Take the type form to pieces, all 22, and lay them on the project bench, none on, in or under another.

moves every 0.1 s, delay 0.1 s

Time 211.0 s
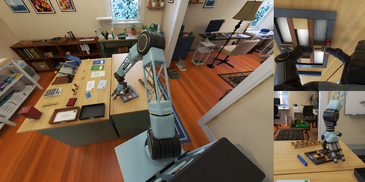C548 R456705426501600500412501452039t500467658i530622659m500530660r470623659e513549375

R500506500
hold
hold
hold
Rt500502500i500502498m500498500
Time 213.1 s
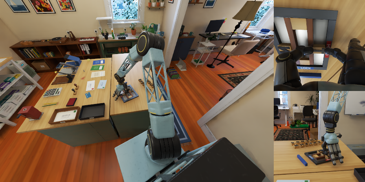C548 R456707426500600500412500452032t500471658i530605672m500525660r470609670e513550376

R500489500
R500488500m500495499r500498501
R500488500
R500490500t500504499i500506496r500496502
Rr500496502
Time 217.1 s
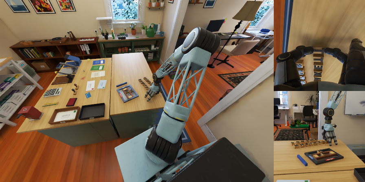C548 R547708423500600500412500452031t500471658i530608670m500525660r470600674e568544360

Rt500502499i500501499m500498499
Rt500501500i500501500m500499500
Rt500499500i500501500m500501500
hold
Rt500498500m500502500
Rt500498500m500502500
Rt500496500m500504500
Rt500498500i500505496r500507496
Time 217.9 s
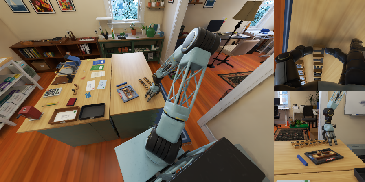C548 R547708423500600500412500452035t500469658i530608671m500527660r470600674e568544360

Ri500511492m500502500r500515491
Ri500509493r500516490
Rr500515490
Ri500510492r500512491
Rt500501500
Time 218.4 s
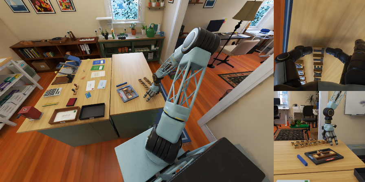C548 R547708423500600500412500452039t500467658i530616664m500530660r470618663e567544360

Ri500507494r500505496
hold
hold
R500496500i500501499
R500492500
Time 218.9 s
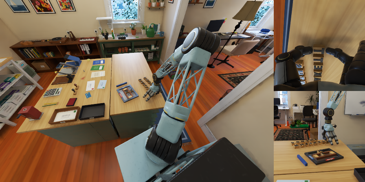C548 R547708423500600500412500452038t500468658i530624657m500530660r470624658e567544360

R500487500
R499485500
R492486502r500501499
R483489504
R472492507500500501500
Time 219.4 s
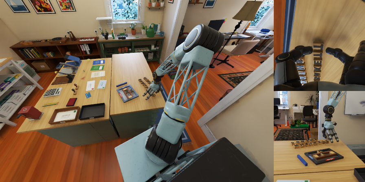C548 R545702423500600500412500452038t500468658i530625657m500530660r470624658e567541357

R464493509
R456496511499500501500r500502498
R451498513499500501500
R448500514499500502500
R447500513
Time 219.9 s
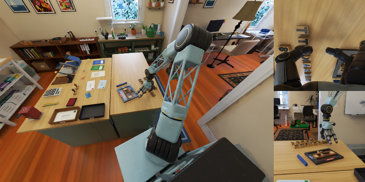C548 R525700429499600499412498452038t500468658i530625657m500530660r470623659e558541361

R447500513
R446500514500500501500e478511517
R447500514499500502500
R449501513
R452502512
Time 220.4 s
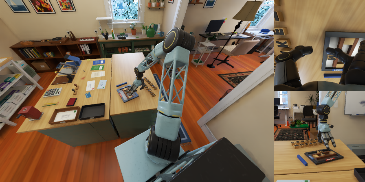C548 R498700436496600497412496452038t500468658i530625657m500530660r470623659e547547370

R456503510500499501500
R467505508500500502500
R477507506
R488509503
R494510501
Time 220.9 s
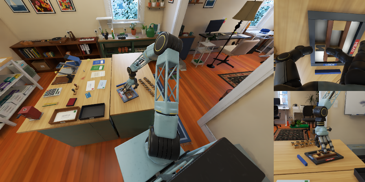C548 R481702441495600497412494452038t500468658i530625657m500530660r470623659e537553377

R500511500
R501509500
R500507499
R500505499
hold
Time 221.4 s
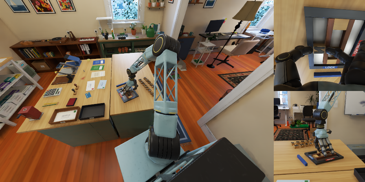C548 R480707441495600497412494452038t500468658i530625657m500530660r470623659e535555380

R500501500
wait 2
Rt500504500m500496500r500502498
Rt500505500m500495500
Rt500505500m500495500
Rt500499500m500495500
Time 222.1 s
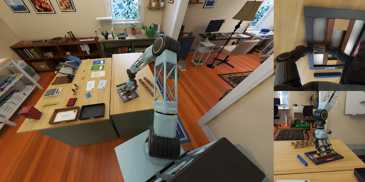C548 R480707441495600497412494452033t500470658i530625657m500527660r470622659e535556380

Rt500500499i500499501m500497499r500502498
Rt500501498i500493506m500495497r500499501
Rr500495504
Rt500504499i500492506m500494498r500493505
Ri500492506r500493505
Ri500492506r500492506
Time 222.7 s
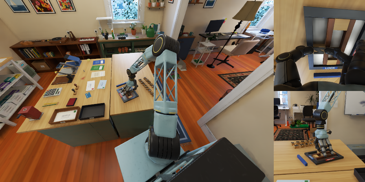C548 R480707441495600497412494452032t500470658i530618663m500526660r470617664e535556380

Rt500503499i500492505r500492505
Ri500492505r500492505
R500499500i500493504r500496503
R500497500i500492504r500495503
R500494500r500497502
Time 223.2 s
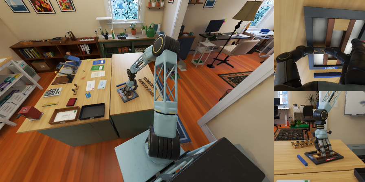C548 R480707441495600497412494452032t500471658i530606670m500526661r470607671e535556380

R500492500m500494497r500500499
R500490500r500500499
R500489500
R500488500r500496502
R500488500
